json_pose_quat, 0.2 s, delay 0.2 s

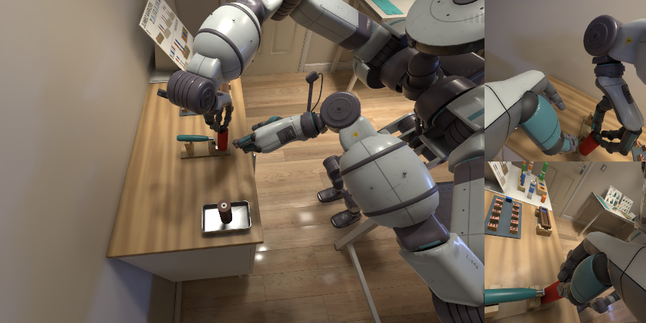R 787 -104 1013, 1 0 -100, -70 -71 0, 8, tips 23 46 152, 32 66 152, 9 82 156. L 727 22 1078, 35 -68 -65, -89 -46 0, 36, tips 21 -19 153, 21 -97 155, 9 -54 93. Base. Camera 856 422 1556, -15 -55 -82, -96 29 -2
{"right": {"position": [0.787, -0.104, 1.013], "rotation": [0.001, -0.926, 0.378, -0.003], "gripper": 0.008, "thumb": [0.023, 0.046, 0.152], "index": [0.032, 0.066, 0.152], "middle": [0.009, 0.082, 0.156]}, "left": {"position": [0.727, 0.022, 1.078], "rotation": [0.218, 0.774, -0.472, 0.360], "gripper": 0.036, "thumb": [0.021, -0.019, 0.153], "index": [0.021, -0.097, 0.155], "middle": [0.009, -0.054, 0.093]}, "base": [0.000, 0.000, 0.000]}

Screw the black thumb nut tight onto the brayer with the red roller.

{"right": {"position": [0.787, -0.103, 1.015], "rotation": [0.001, -0.926, 0.378, -0.001], "gripper": 0.011, "thumb": [0.022, 0.044, 0.152], "index": [0.032, 0.068, 0.152], "middle": [0.009, 0.084, 0.156]}, "left": {"position": [0.728, 0.023, 1.077], "index": [0.021, -0.096, 0.155], "middle": [0.009, -0.054, 0.092]}}
